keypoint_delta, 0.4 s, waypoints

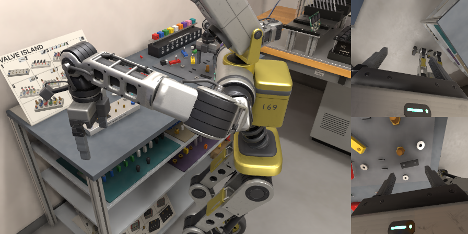R 165 720 1468, 0 100 0, 85 0 -52, 78. L -194 489 587, 0 100 0, 15 0 99, 110. Base. Camera 805, 0 59 81, 100 -1 0

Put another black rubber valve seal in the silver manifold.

R498570498501500499500499498 B500500500
